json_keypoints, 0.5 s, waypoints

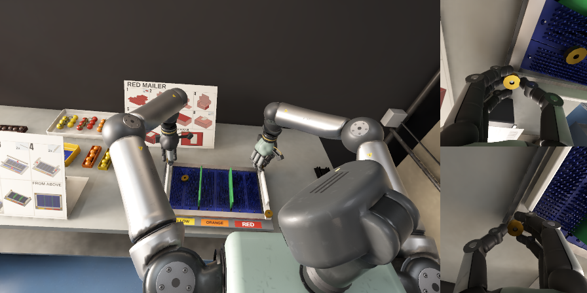R 628 -67 44, -7 0 -100, -51 86 3, 23, tips 0 -19 145, 23 10 145, 0 22 148, -23 11 145. L 629 330 44, -7 0 -100, -97 -22 7, 23, tips 0 17 144, 23 -10 144, 0 -23 147, -23 -8 143. Base. Camera -83 214 806, 73 -9 -68, -2 -99 11
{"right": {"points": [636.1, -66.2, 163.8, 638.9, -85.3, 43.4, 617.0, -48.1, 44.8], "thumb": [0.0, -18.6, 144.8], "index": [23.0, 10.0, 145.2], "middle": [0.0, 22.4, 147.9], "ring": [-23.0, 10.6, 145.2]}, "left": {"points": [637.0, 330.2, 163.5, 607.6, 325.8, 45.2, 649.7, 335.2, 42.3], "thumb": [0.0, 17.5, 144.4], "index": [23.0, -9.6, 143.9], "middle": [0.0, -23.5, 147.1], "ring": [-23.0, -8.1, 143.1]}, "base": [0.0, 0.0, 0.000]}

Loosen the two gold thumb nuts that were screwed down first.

{"right": {"points": [636.2, -66.5, 163.7, 635.0, -79.1, 43.5, 620.7, -54.8, 44.4], "thumb": [0.0, -14.9, 143.8], "index": [23.0, 11.5, 145.6], "middle": [0.0, 12.8, 144.9], "ring": [-23.0, 12.1, 145.6]}, "left": {"points": [638.9, 328.5, 163.3, 620.7, 319.2, 44.2, 640.6, 338.5, 42.9], "thumb": [0.0, 5.1, 139.5], "index": [23.0, -8.8, 143.8], "middle": [0.0, -5.8, 142.0], "ring": [-23.0, -8.9, 143.5]}, "base": [0.1, 0.1, 0.001]}
